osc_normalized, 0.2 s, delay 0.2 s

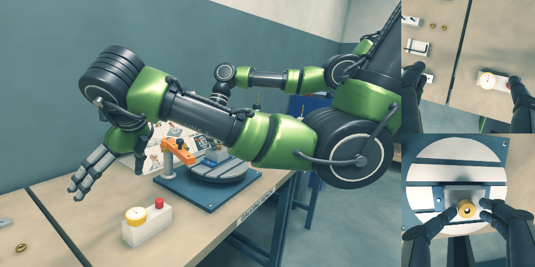R 608 113 137, 5 -18 -98, 25 -95 19, 34, tips 0 -26 145, 12 25 147, -12 25 147. L 510 535 181, 37 23 -90, 26 -96 -13, 126, tips 0 75 145, 12 -74 147, -12 -74 147. Base. Camera 72 688 427, 70 -64 -31, -66 -75 3

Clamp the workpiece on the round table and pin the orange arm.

[-0.001, -0.009, 0.000, 0.005, -0.006, 0.696, 0.46, 0.000, 0.000, 0.000, 0.000, 0.000, 0.000, 0.000, 0.000, 0.000, 0.000, 0.000, 0.000, 0.000, 0.000, 0.000, -1.00, 0.000, 0.000, 0.000, 0.000, 0.000, 0.000, 0.000, 0.000, 0.000, 0.000, 0.000, 0.000]
